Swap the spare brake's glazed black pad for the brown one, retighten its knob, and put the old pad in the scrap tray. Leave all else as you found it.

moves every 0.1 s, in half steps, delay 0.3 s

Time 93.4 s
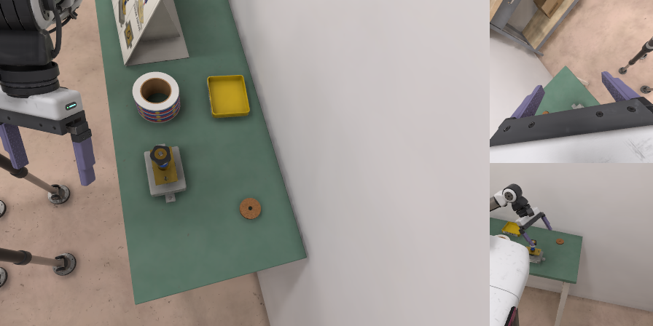C568 R446621288502578437407524526110e420633390

hold
R510504510506510492500
R526510524514526480500
R544520538522546470500
R558528551530562462500e520492484
R566536557536572458500e494456498
R567540561538578460500e468422510
R565544561538582466500e464412506
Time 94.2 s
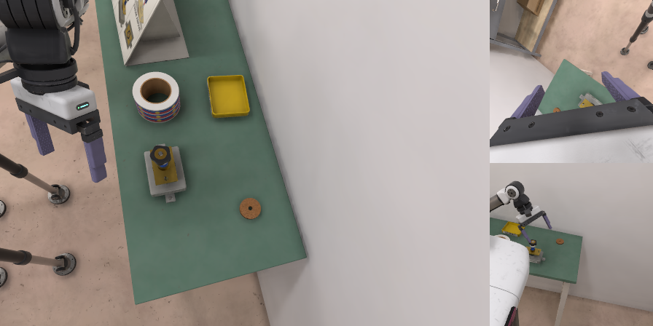C568 R451623292502583444417532545110e423634388

R563550559536584472500e474424498
R558558555536586478500e490446490
R552566552536586482500e506472486
R542574542534580486500e518500486
R532580530528570492500e522518490
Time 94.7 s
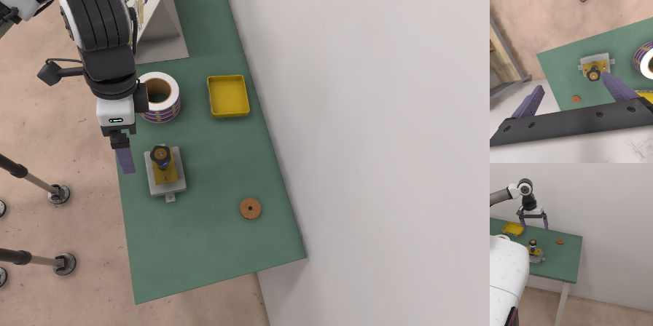C568 R470636309500597475489524596110e419618388

R518572518520548496500e518526496
R508558508
R502536502
R500516500
R500504500
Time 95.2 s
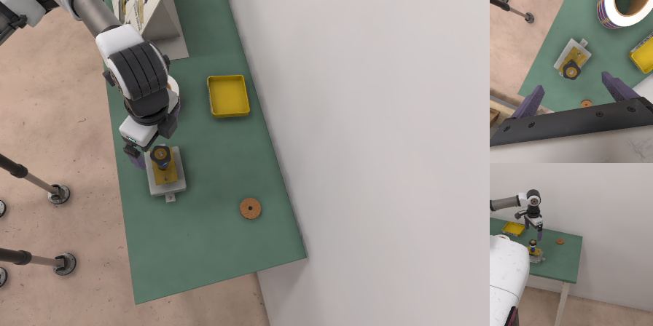C568 R478654317500600500547500588110e423619385

hold
hold
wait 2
R500516498500500500460
R500534496500500500460
R500548496500500500460
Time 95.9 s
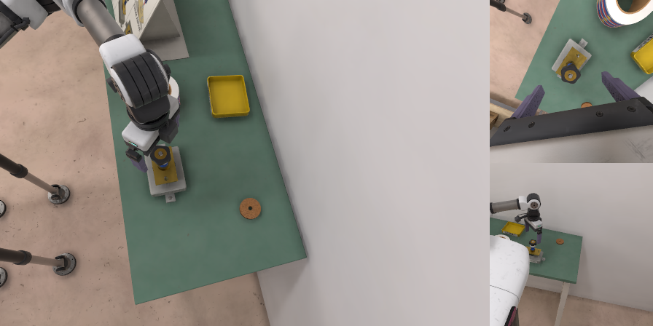C568 R478658318501600500547500588110e423621386

R500548498
R500542500500500500461
R500534500
R500520500
hold
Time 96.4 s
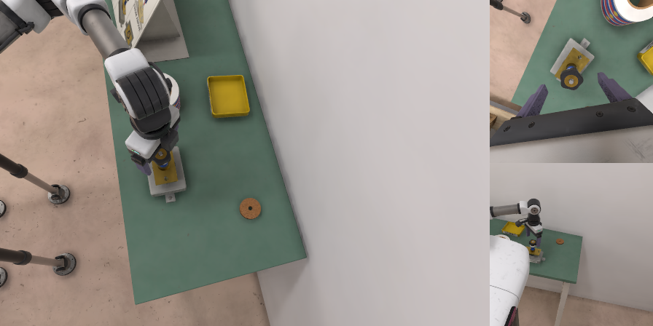C568 R478665317500600500547500588096e423625387

hold
R500498500500500500468
hold
R500500500
hold
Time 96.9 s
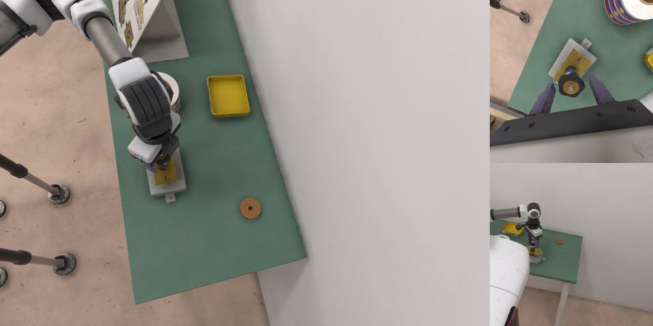C568 R478671317500600500547500588064e423628388

R500500500500494500500
R500500500500454500500
R500500500500410500500
R500500500500390502500
R500500500500386502500
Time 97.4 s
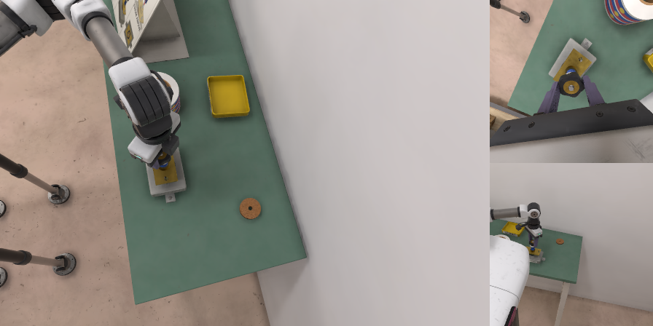C568 R478671317500600500546500589044e423628388

R500500500500386500500
R500498500500386500500
R500498500500386500500
R502498500500386502500
R502498500500386502500
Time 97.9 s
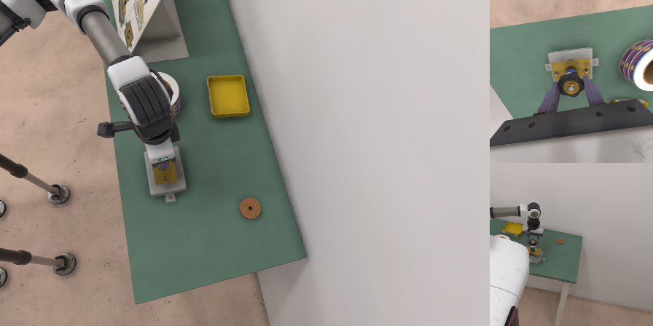C568 R478671317500600500455500589044e421621387

R502498500500384500500
R502498500500384500500e498492498
R502498498500386502500
R502498498500386502500e502500498
R502498498500386500500e502502500
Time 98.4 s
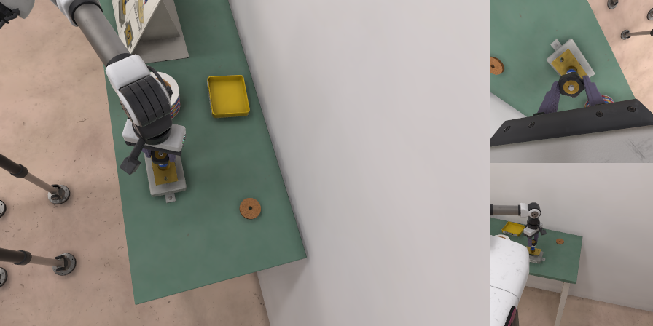C568 R478671317500600500400500506044e419612386

R502498500498386500500e500500500
R502496500498386500500e500504502
R502496500498384500500e498498500
R502496500498384500500e502510502
R502496500500386500500e500500500
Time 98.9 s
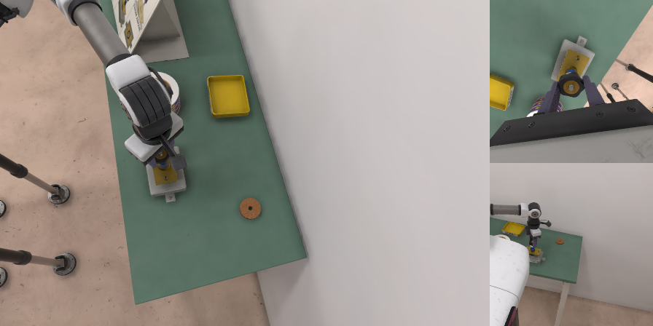C568 R478671317500600501445500417044e419612385

R502496500500386500500e498492498
R502496500500386500500e500500500
R502496500500386500500
R502496500500386500500e502506502
R502496500500392500500e502506502
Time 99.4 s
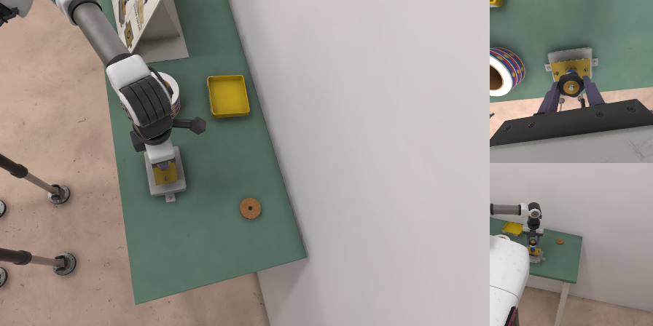C568 R478671317499600500545500410044e419612385

R502496500500432500500
R502496500500474500500
hold
hold
R502496500500500500514
